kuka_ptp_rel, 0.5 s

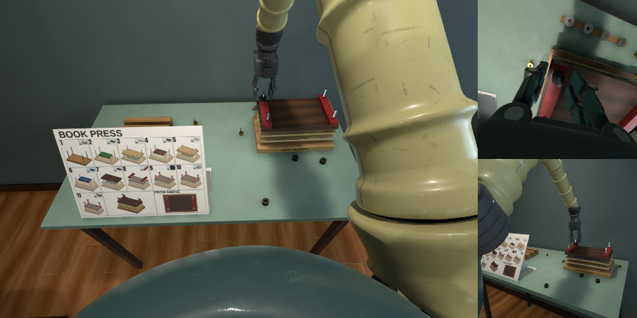R joints 130 -2 -11 89 14 -43 -5, 834 -299 179, 0 -1 -100, -19 -98 0, 44. Torso joints 681. Head -14 52. Camera 125 -20 723, 60 -15 -79, -25 -97 0

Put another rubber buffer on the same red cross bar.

PTP_REL {A1 8.66, A2 -1.41, A3 0.98, A4 10.71, A5 -0.13, A6 1.69, A7 -0.03}
